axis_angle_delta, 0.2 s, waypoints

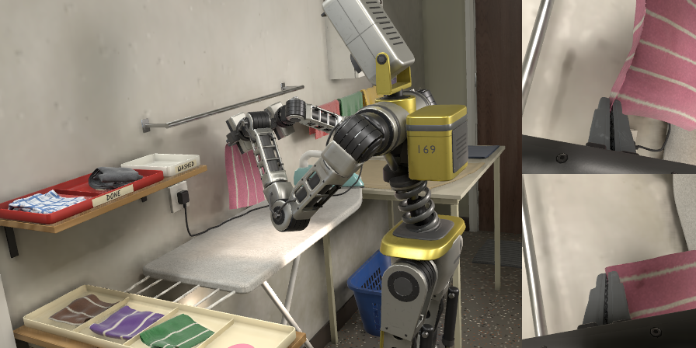R 577 -201 1182, 82 -43 -37, -41 0 -91, 2. L 576 10 1183, 81 -45 -37, -42 0 -91, 2. Base. Camera -522 1469 1513, 55 -80 -24, -83 -54 -10

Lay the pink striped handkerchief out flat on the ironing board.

right position: 2.7 0.8 -2.7; rotation: -0.02 0.97 0.23 0.3; gripper: 0.0
left position: 2.7 1.0 -3.0; rotation: 0.34 0.93 0.16 0.3; gripper: 0.1
base: 0.0 0.0 0.0
